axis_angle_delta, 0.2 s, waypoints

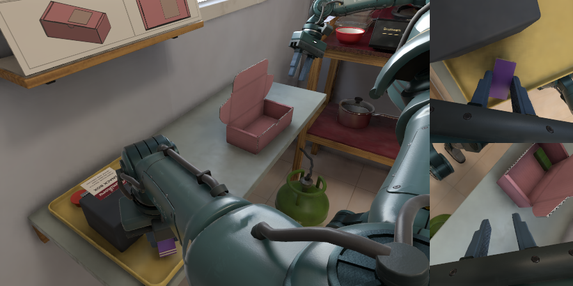R 448 -215 120, -3 53 -85, 47 76 46, 36. L 356 440 42, 18 -11 -98, -51 -86 0, 29. Base. Camera 68 621 475, 54 -61 -58, -76 -65 -2

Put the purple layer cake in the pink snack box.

left position: 0.0 -0.1 1.6; rotation: 0.77 -0.54 0.33 0.1; gripper: 2.6
base: 0.0 0.0 0.0
